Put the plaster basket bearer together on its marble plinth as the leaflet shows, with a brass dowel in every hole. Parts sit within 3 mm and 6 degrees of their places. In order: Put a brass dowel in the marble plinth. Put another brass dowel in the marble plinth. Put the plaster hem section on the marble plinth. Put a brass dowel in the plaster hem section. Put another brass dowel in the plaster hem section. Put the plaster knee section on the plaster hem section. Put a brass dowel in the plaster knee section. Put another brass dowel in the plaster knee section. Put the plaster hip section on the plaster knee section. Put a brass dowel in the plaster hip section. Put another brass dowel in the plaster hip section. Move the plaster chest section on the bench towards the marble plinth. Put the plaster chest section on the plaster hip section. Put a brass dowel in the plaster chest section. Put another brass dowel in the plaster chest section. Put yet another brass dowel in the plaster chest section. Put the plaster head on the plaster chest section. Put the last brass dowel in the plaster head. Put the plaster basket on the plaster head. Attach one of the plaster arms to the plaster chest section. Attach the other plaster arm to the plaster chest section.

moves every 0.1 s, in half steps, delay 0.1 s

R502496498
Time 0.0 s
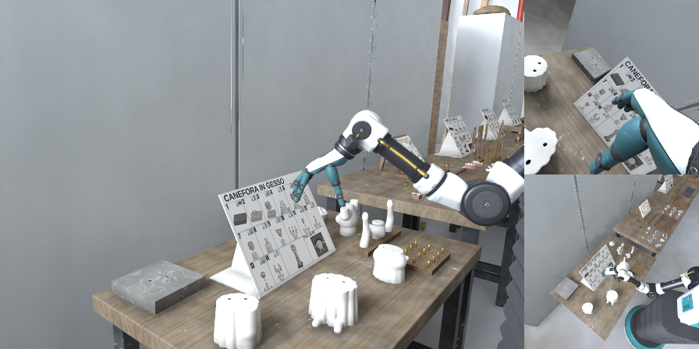C513 R540578516500600500405500532096t515488623i521606624m504606625r487607622l472604602e624566476

R510500505500502500500
R523506513500504500500
R542512527500508500500
R560518538500510500500
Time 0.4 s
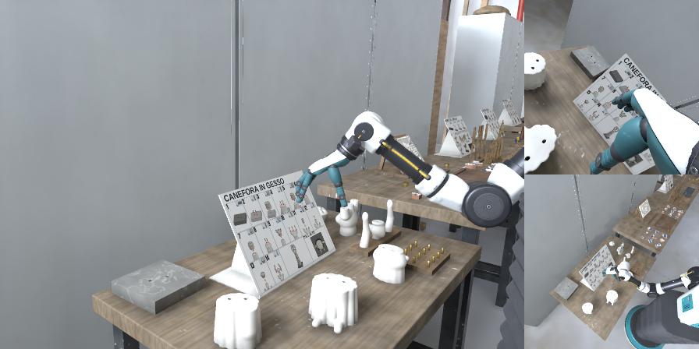C513 R541579517500600500406500533096t515488623i521606624m504606625r487607622l472604602e625567477

R568520542500510500500
R572522542500512500500
R564518538500512500500
R554514531500510500500
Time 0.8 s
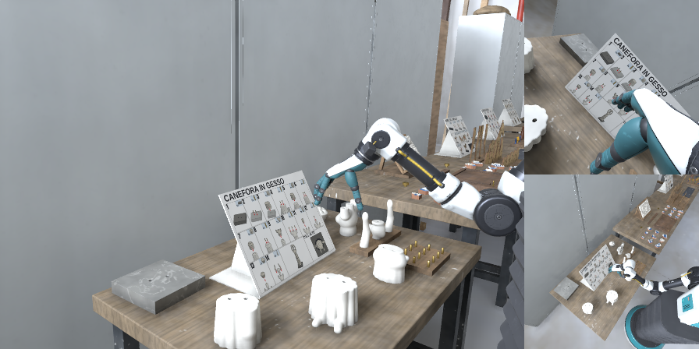C513 R556584527500600500409500541096t515488623i521606624m504606625r487607622l472604602e636574483

R533506518
R516502507
hold
hold
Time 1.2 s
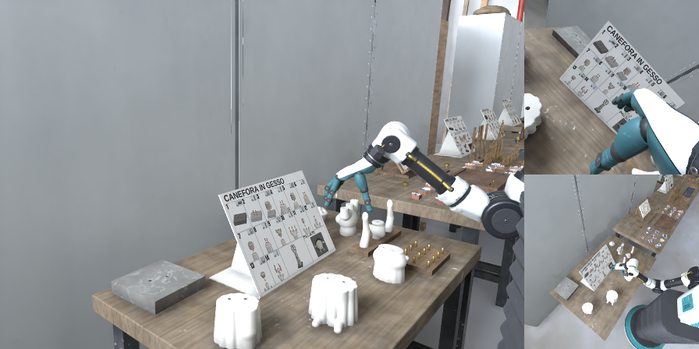C513 R562586531500600500410500544096t515488623i521606624m504606625r487607622l472604602e643577488

hold
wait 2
R502494496
hold
hold
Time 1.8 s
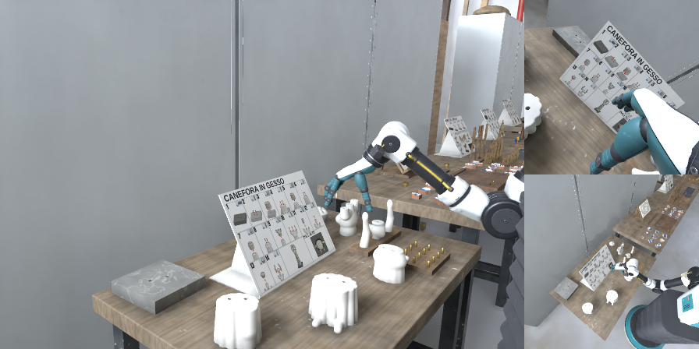C513 R562586531500600500410500544096t515488623i521606624m504606625r487607622l472604602e643577488

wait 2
Ri499500500m500491500r500498500
Ri497500500m500470494r500475500l501490505
Ri495500500m501447474r501445484l504460505
Ri495500500m502449453r502441459l507438484
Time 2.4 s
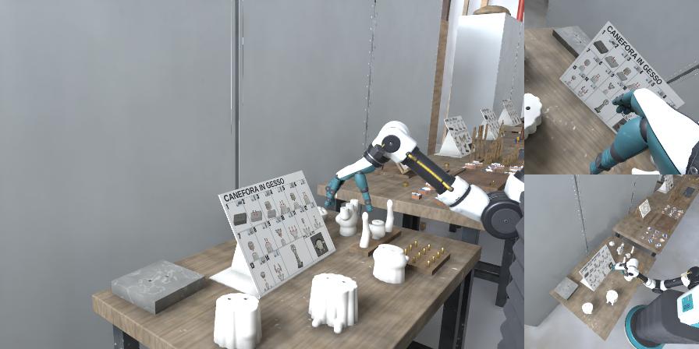C513 R562585531500600500410500544096t515488623i520606624m504594625r487600622l472603603e643577488

Rm502470457r502461446l506448457
Rr502487462l503475456
Rl500497472
Rm500499498r500500495l500500493
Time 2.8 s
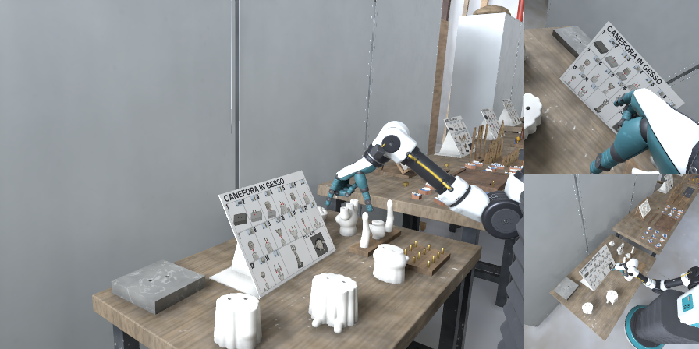C513 R562585531500600500410500544072t515488623i515605624m506544576r490540569l479538566e643577488

Rr500500498l501500498
Rl501500498
Rl501500498
hold
Rl500500499
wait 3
R502498498t500501501i500498501
R516508507500504500500t500512502i500483502
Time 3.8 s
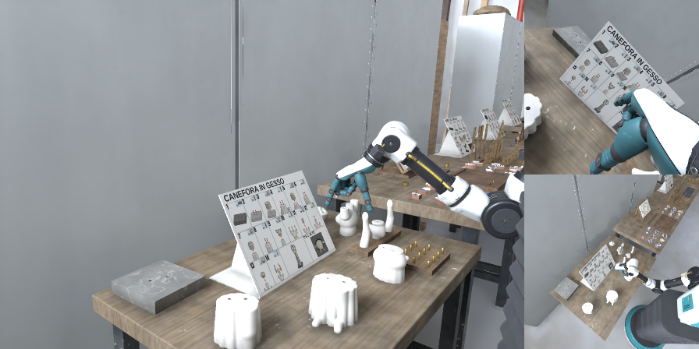C513 R562585531500600500410500544072t515488623i515605624m506543575r490540566l479539560e643577488

R529518518502508502500t500512501
R542528529502510502500t500513501i500487500
R552534533500510502500t500508500i500491499
R556536535500510504500i500489500
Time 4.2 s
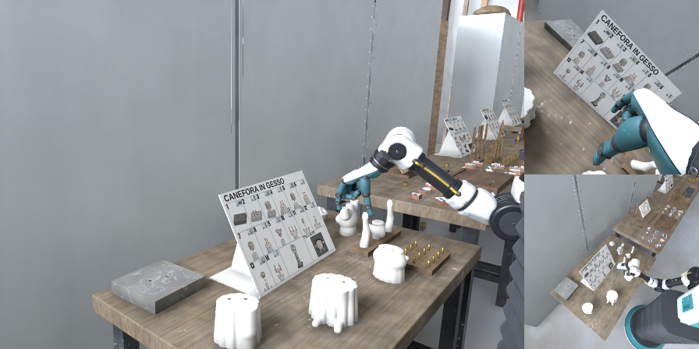C513 R568590536499600500413499549049t515502627i515588625m506543575r490540566l479539560e650579491

R554536535500510504500t500503498i500488500
R554536535502510502500t500508499i500488500
R554536535502510500500t500511500i500488500
R556536535500510500500t500512500i500495500
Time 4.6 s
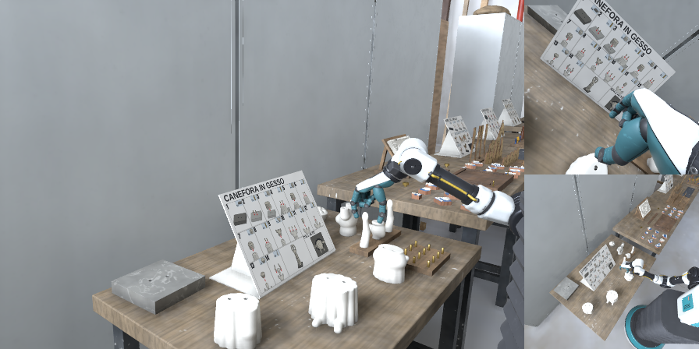C513 R579598544497600501416497555035t515509624i515573625m506543574r490540566l479539560e666581499

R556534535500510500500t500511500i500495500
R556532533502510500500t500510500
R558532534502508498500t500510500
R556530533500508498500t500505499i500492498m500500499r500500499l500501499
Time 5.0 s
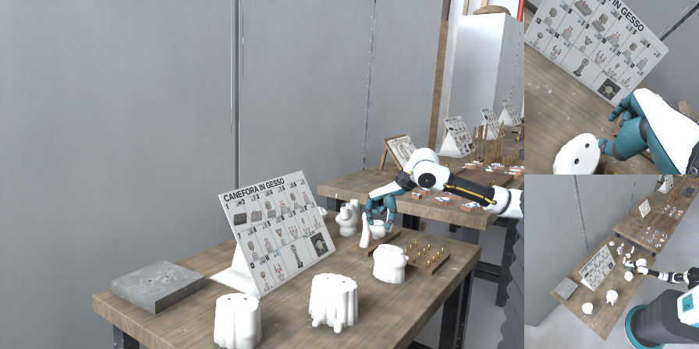C513 R591606551497600501421497561019t515522624i515568626m506543574r490540566l479539560e682578507

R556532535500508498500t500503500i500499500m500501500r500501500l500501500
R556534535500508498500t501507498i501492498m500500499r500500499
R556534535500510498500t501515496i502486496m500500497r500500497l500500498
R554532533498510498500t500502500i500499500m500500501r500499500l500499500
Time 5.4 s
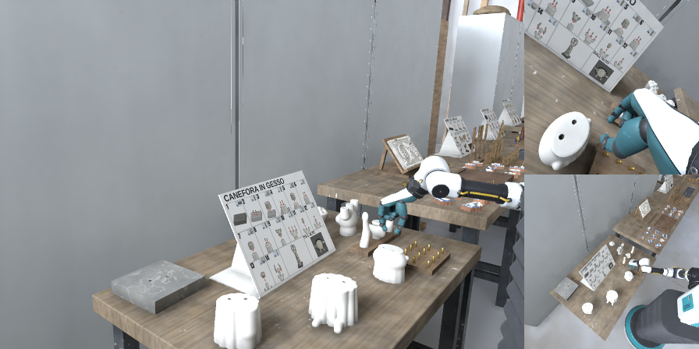C513 R603613559499600501424498565009t516529623i516561624m506544574r490540565l479539559e696572515

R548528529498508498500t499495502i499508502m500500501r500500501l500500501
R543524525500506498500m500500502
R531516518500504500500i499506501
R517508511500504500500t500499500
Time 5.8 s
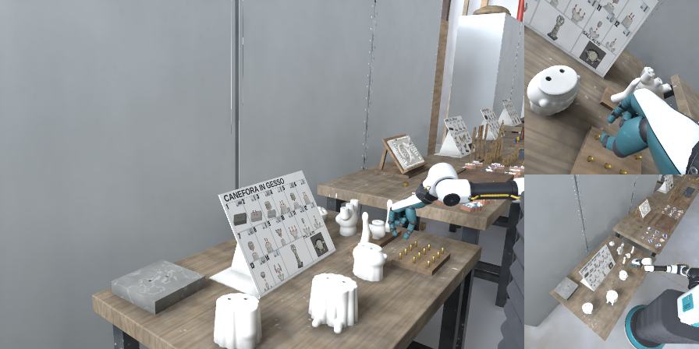C513 R612619565500600500428500569012t515528624i516565625m506544574r490540566l478539560e705565521

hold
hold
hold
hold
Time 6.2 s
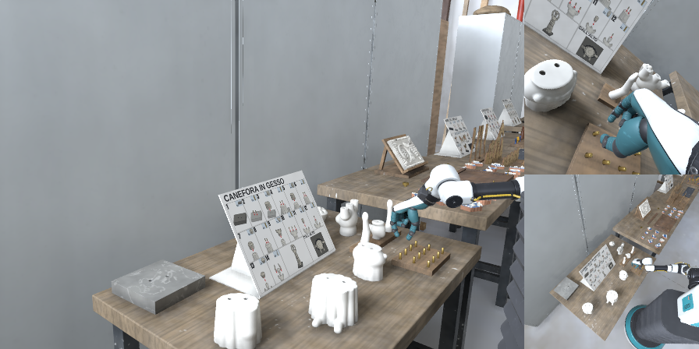C513 R614620566500600500429500570012t515528624i515566625m506543574r490540566l478539560e707563522

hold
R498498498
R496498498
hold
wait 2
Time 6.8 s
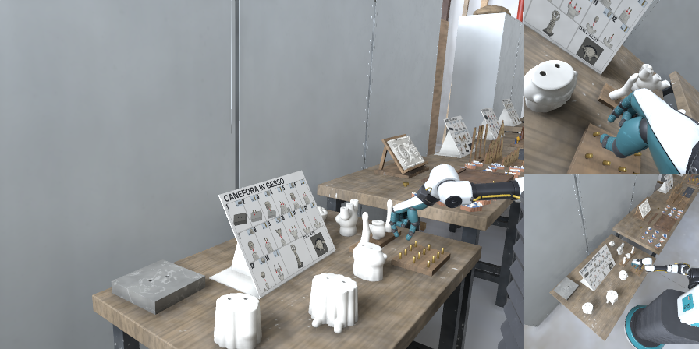C513 R614620566500600500429500570012t515528624i515566625m506543574r490540566l478539560e707564521

R500518504
R502538508
R503558510
R503566512
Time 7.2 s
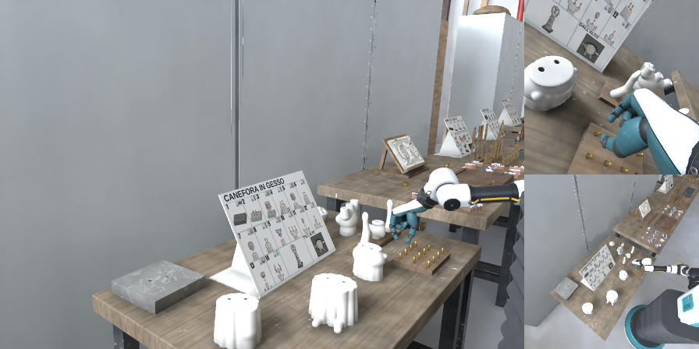C513 R614624567500600500429500570012t515528624i515566625m506543574r490540566l478539560e705566519

R502558508
R500544504
R500524500
hold
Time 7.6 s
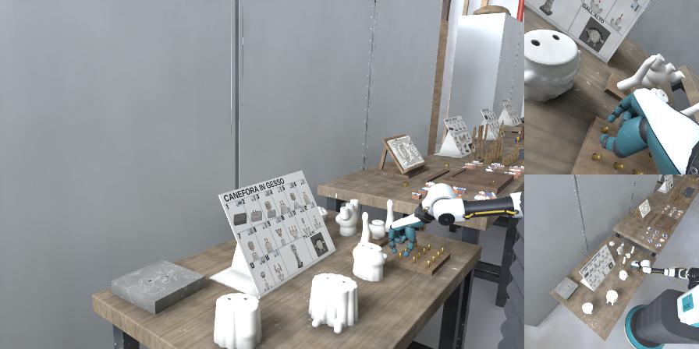C513 R614636569500600500429500570012t515528624i515566625m506543574r490540566l478539560e701571514

hold
hold
Rt500505500i500496500
R500496500
Rt500505500i500495500
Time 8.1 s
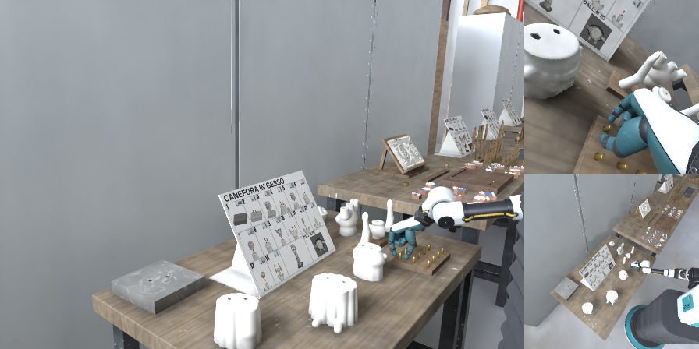C513 R614638569500600500429500570011t515528624i515565625m506543574r490540566l478539560e700572513

Rt500504500i501495500
Rt500504500i501495500
Rt500504500i501495500
Rt500504500i500495500
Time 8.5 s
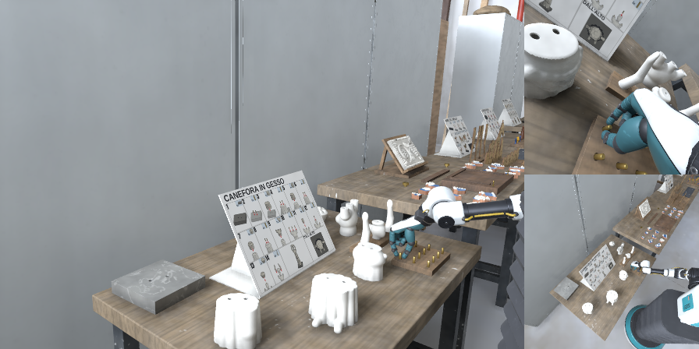C513 R615638569500600500429500570002t515534624i516559625m506543574r490540566l478539560e701571513

Rt500504500i500495500
Rt500502499i500498499
Rt500506497i501494497m500500498r500500499l501500498
Rt501510496i502491496m500500497r500500497
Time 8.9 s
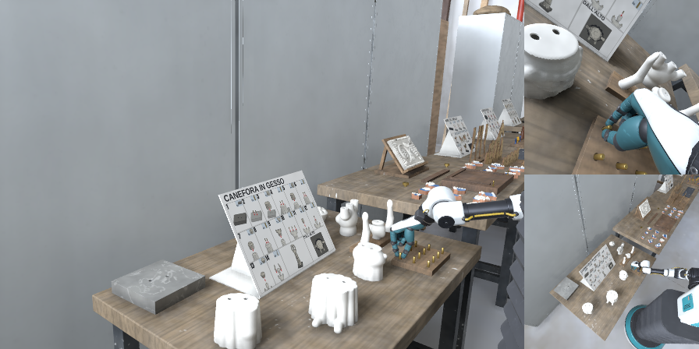C513 R615637569500600500429500570000t515536625i516556626m506543574r490540566l478539560e701571514

Rm500500497l501500497
Rm500500497r500500497
R498490498m500500497r500500497l501500497
R498474498m500500497r500500497
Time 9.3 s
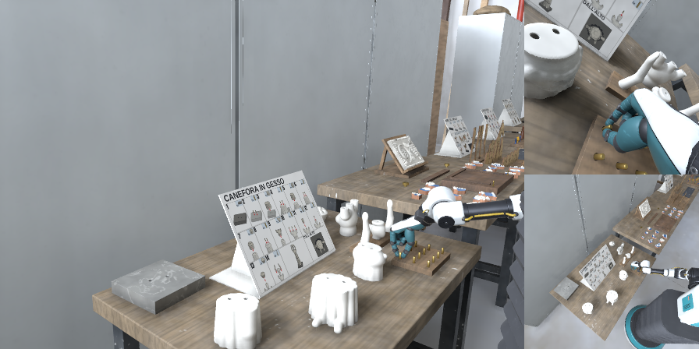C513 R615638569500600500429500570000t515537624i517556625m506544571r490540563l479539557e701571513

R496458502m500500497r500500497l500500498
R490444507500504498500m500500497r500500497l500500498
R477430517498508498500
R462412528498514498500m500500497r500501498l500501498
